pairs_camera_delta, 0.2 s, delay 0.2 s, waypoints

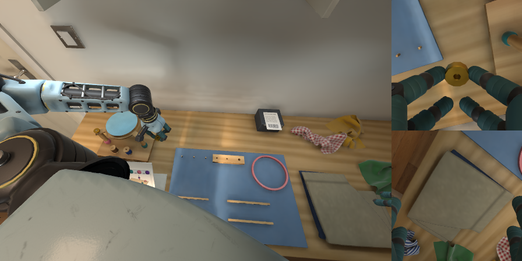R 542 230 370, 0 53 85, -52 -72 45, 112, tips 19 -66 131, 19 66 131, -19 66 131, -19 -66 131. L -153 15 629, 4 47 88, -92 -33 22, 21, tips 19 18 131, 19 -19 131, -19 -11 129, -19 11 129. Base. Head 29 57. Camera 719, 0 -54 -84

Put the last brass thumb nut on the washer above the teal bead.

R: position x=+0 y=+0 z=+0 rotation rx=+0.0 ry=-0.1 rz=-0.1 index index_x=+0 index_y=+0 index_z=+0 middle middle_x=+0 middle_y=+0 middle_z=+0 ring ring_x=+0 ring_y=+0 ring_z=+0 | L: position x=-69 y=-27 z=+8 rotation rx=+0.2 ry=-0.1 rz=+0.6 grip=-14 thumb thumb_x=+0 thumb_y=-4 thumb_z=-1 index index_x=+0 index_y=+6 index_z=-2 middle middle_x=+0 middle_y=-1 middle_z=+0 ring ring_x=+0 ring_y=+0 ring_z=+0 | head pan=+0.0 tilt=-0.1
